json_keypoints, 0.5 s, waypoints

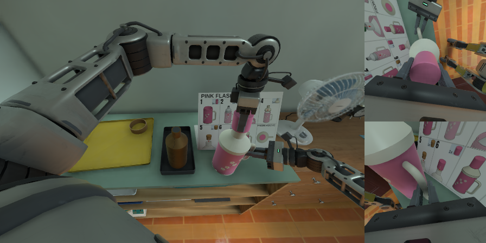R 520 -76 100, 7 88 -47, 100 -8 0, 14. L 469 4 288, 1 -14 -99, -100 -7 0, 57. Base. Head 28 43. Camera 113 40 565, 65 34 -68, 47 -88 0
{"right": {"points": [511.7, -181.5, 157.0, 503.5, -74.9, 100.2, 536.9, -77.6, 100.1]}, "left": {"points": [467.7, 20.1, 407.1, 430.3, 1.0, 288.2, 507.2, 6.2, 288.2]}, "base": [0.0, 0.0, 0.000], "head": [0.490, 0.749]}

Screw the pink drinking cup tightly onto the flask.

{"right": {"points": [511.2, -181.6, 155.7, 510.0, -76.1, 97.8, 530.0, -77.7, 97.8]}, "left": {"points": [469.0, 1.2, 397.0, 435.9, -0.8, 276.9, 502.8, 3.3, 277.1]}, "base": [-0.1, 0.0, 0.000], "head": [0.488, 0.749]}
